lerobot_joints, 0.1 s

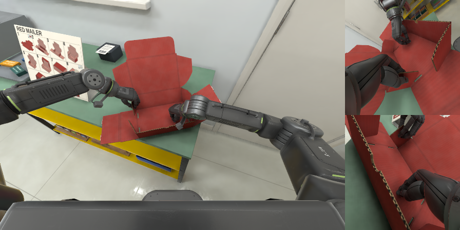R joints 56 35 -76 114 39 -64 38, 461 -11 773, 1 0 -100, 75 66 1, 0, tips 11 43 101, 17 37 103, 3 41 103, -10 42 102, -24 44 92. L joints 82 58 -95 102 107 -47 -48, 502 180 825, 10 1 -99, -18 98 -1, 0, tips 13 -34 104, 18 -43 105, 4 -44 105, -10 -44 103, -24 -44 92. Torso joints 625. Base. Head 0 54. Camera 124 0 1285, 58 0 -81, 0 -100 0
{"right_j1.pos": 55.5, "right_j2.pos": 34.6, "right_j3.pos": -76.5, "right_j4.pos": 114.4, "right_j5.pos": 39.3, "right_j6.pos": -64.1, "right_j7.pos": 38.1, "right_grip.pos": 0, "right_thumb_x.pos": 11.1, "right_thumb_y.pos": 43.2, "right_thumb_z.pos": 101.1, "right_index_x.pos": 17.5, "right_index_y.pos": 36.7, "right_index_z.pos": 103.4, "right_middle_x.pos": 3.0, "right_middle_y.pos": 40.7, "right_middle_z.pos": 103.5, "right_ring_x.pos": -10.2, "right_ring_y.pos": 41.7, "right_ring_z.pos": 102.2, "right_little_x.pos": -23.5, "right_little_y.pos": 43.7, "right_little_z.pos": 91.6, "left_j1.pos": 82.3, "left_j2.pos": 58.1, "left_j3.pos": -95.0, "left_j4.pos": 101.8, "left_j5.pos": 106.6, "left_j6.pos": -47.2, "left_j7.pos": -48.2, "left_grip.pos": 0, "left_thumb_x.pos": 12.6, "left_thumb_y.pos": -33.8, "left_thumb_z.pos": 104.2, "left_index_x.pos": 17.6, "left_index_y.pos": -43.0, "left_index_z.pos": 105.4, "left_middle_x.pos": 4.4, "left_middle_y.pos": -43.8, "left_middle_z.pos": 104.9, "left_ring_x.pos": -10.0, "left_ring_y.pos": -43.7, "left_ring_z.pos": 102.6, "left_little_x.pos": -23.6, "left_little_y.pos": -43.6, "left_little_z.pos": 92.3, "t1.pos": 625.0, "forward.pos": 0.0, "left.pos": 0.0, "turn_left.pos": 0.0, "pan.pos": -0.1, "tilt.pos": 54.4}

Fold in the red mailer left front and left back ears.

{"right_j1.pos": 54.9, "right_j2.pos": 34.5, "right_j3.pos": -76.9, "right_j4.pos": 113.7, "right_j5.pos": 39.0, "right_j6.pos": -63.5, "right_j7.pos": 37.9, "right_grip.pos": 0, "right_thumb_x.pos": 17.8, "right_thumb_y.pos": 69.3, "right_thumb_z.pos": 83.0, "right_index_x.pos": 15.8, "right_index_y.pos": 21.9, "right_index_z.pos": 93.9, "right_middle_x.pos": 4.4, "right_middle_y.pos": 32.1, "right_middle_z.pos": 99.3, "right_ring_x.pos": -10.2, "right_ring_y.pos": 42.4, "right_ring_z.pos": 102.2, "right_little_x.pos": -23.4, "right_little_y.pos": 44.4, "right_little_z.pos": 91.6, "left_j1.pos": 84.8, "left_j2.pos": 58.7, "left_j3.pos": -98.8, "left_j4.pos": 108.5, "left_j5.pos": 91.5, "left_j6.pos": -42.8, "left_j7.pos": -31.0, "left_grip.pos": 1, "left_thumb_x.pos": 18.1, "left_thumb_y.pos": -70.2, "left_thumb_z.pos": 80.6, "left_index_x.pos": 16.0, "left_index_y.pos": -23.0, "left_index_z.pos": 94.2, "left_middle_x.pos": 4.3, "left_middle_y.pos": -34.6, "left_middle_z.pos": 99.4, "left_ring_x.pos": -9.0, "left_ring_y.pos": -36.0, "left_ring_z.pos": 98.9, "left_little_x.pos": -22.4, "left_little_y.pos": -40.4, "left_little_z.pos": 90.7, "t1.pos": 624.3, "forward.pos": 0.0, "left.pos": 0.0, "turn_left.pos": 0.0, "pan.pos": -0.2, "tilt.pos": 54.3}
